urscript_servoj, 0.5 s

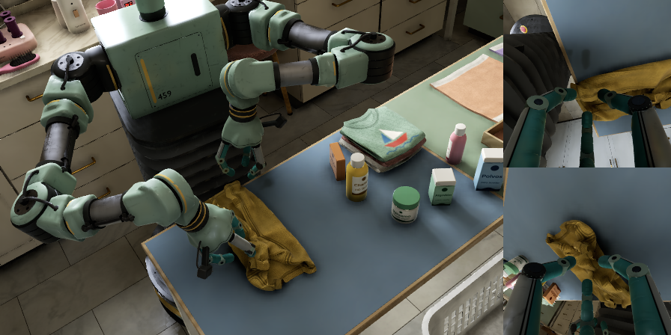R joints 78 29 -67 91 -120 103 -2, 537 -56 904, 0 43 -90, -87 -45 -21, 40, tips 0 -28 147, 24 14 147, -24 14 147. L joints 91 28 -83 135 -121 104 98, 332 47 900, 2 -17 -99, 92 38 -5, 37, tips 0 27 146, 23 -13 147, -23 -13 146. Torso joints 276. Base. Camera 1124 -199 1704, -68 23 -70, 43 89 -12
servoj([1.3646, 0.5060, -1.1699, 1.5929, -2.0871, 1.7921, -0.0381]) # right
rq_move(184) # right
set_thumb([0.000, -0.028, 0.147]) # right
set_index([0.024, 0.014, 0.147]) # right
set_middle([-0.024, 0.014, 0.147]) # right
servoj([1.5843, 0.4807, -1.4476, 2.3568, -2.1156, 1.8159, 1.7090]) # left
rq_move(188) # left
set_thumb([0.000, 0.027, 0.146]) # left
set_index([0.023, -0.013, 0.147]) # left
set_middle([-0.023, -0.013, 0.146]) # left
set_torso([0.276])
set_base([0.000, 0.000, 0.0000])

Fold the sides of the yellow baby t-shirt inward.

servoj([1.3229, 0.5342, -1.1163, 1.5762, -2.0383, 1.7471, -0.0777]) # right
set_index([0.025, 0.014, 0.147]) # right
set_base([0.000, 0.000, 0.0001])
